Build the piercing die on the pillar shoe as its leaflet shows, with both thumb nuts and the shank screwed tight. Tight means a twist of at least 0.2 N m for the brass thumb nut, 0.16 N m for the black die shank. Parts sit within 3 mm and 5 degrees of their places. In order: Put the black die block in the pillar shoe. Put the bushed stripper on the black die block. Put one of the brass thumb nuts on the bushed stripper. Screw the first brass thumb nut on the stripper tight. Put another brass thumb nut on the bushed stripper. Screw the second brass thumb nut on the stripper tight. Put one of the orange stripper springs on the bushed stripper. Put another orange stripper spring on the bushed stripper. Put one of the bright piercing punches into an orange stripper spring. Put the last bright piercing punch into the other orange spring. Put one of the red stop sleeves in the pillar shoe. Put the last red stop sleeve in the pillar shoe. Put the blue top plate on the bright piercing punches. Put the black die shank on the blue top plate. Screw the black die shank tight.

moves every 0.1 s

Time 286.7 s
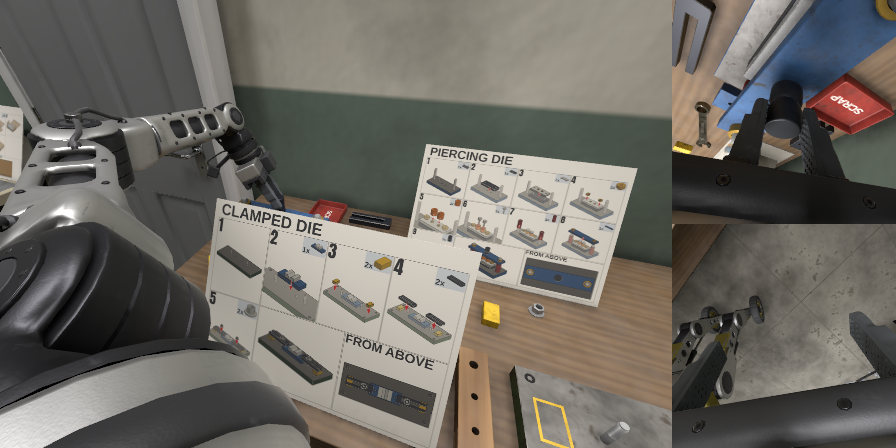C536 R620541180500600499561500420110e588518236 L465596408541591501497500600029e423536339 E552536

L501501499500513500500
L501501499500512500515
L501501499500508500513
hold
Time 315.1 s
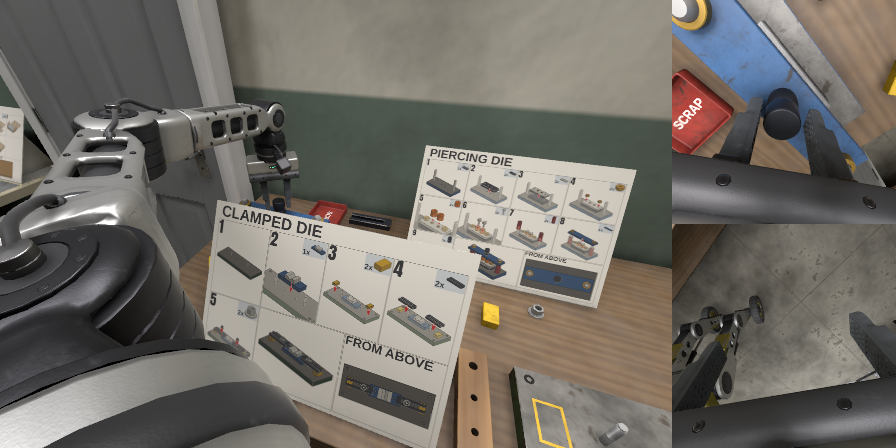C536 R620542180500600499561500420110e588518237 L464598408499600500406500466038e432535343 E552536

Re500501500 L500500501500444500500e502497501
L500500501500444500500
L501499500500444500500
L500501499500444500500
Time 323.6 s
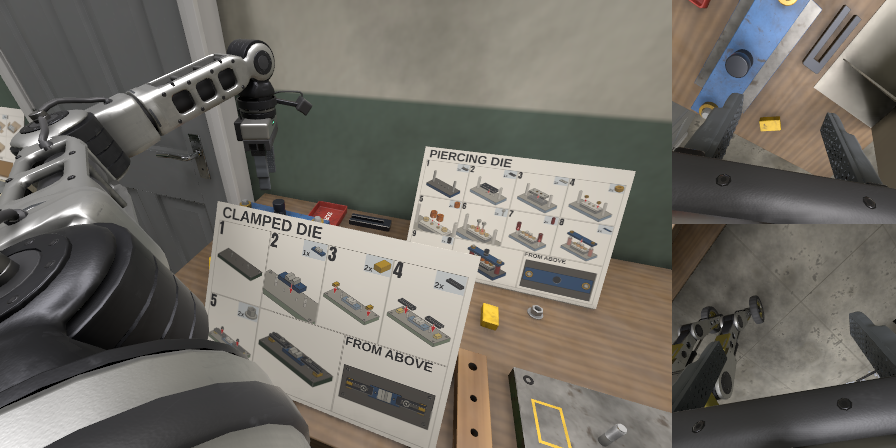C536 R620543180500600499561500420110e588519237 L464572392500600500504500400070e421534337 E552536

hold
hold
hold
hold
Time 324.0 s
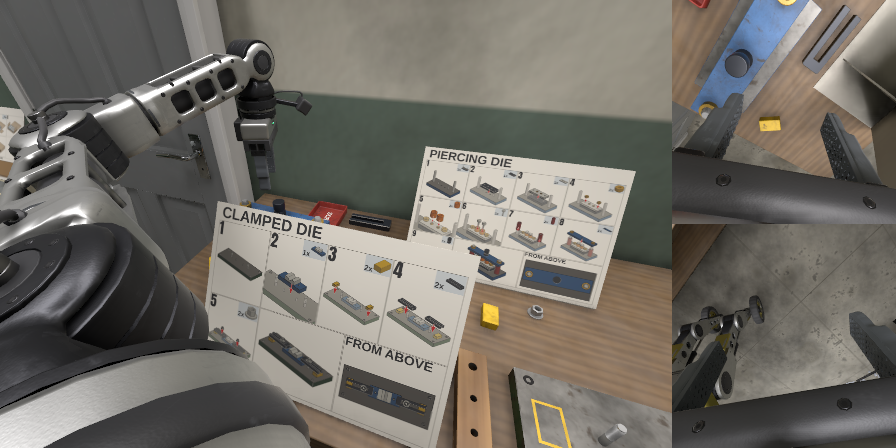C536 R620543180500600499561500420110e588519237 L464572392500600500504500400070e421534337 E552536

hold
hold
hold
hold
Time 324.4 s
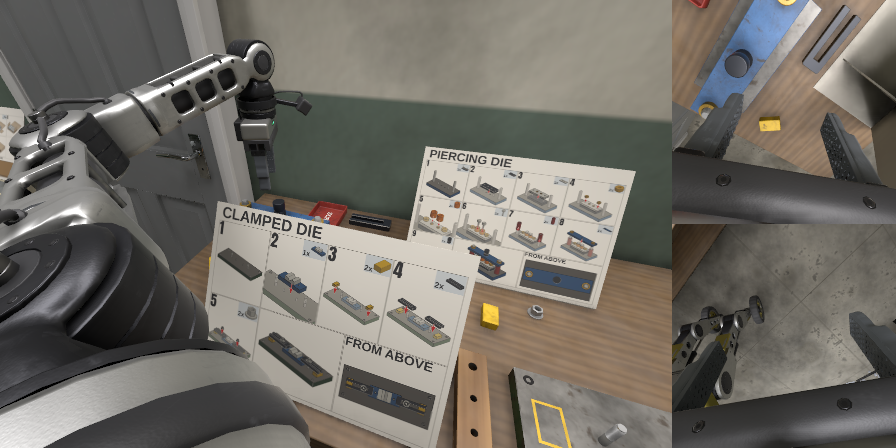C536 R620543180500600499561500420110e588519237 L464572392500600500504500400070e421534337 E552536

done
